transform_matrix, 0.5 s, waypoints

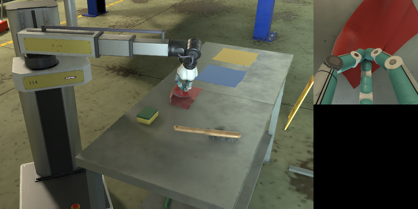R 278 630 73, -41 2 -91, 36 92 -14, 0, tips 0 -8 148, 6 1 148, -8 6 149. Camera 1637 34 792, -83 28 -48, 32 95 0
matrix: -0.839 0.359 -0.409 0.278 0.384 0.923 0.022 0.630 0.385 -0.139 -0.912 0.073; gripper: 0.000; thumb: 0.000 -0.008 0.148; index: 0.006 0.001 0.148; middle: -0.008 0.006 0.149

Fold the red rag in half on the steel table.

matrix: -0.839 0.358 -0.409 0.238 0.383 0.923 0.022 0.653 0.386 -0.138 -0.912 0.072; thumb: 0.000 0.000 0.144; index: -0.005 -0.003 0.142; middle: 0.005 -0.002 0.142
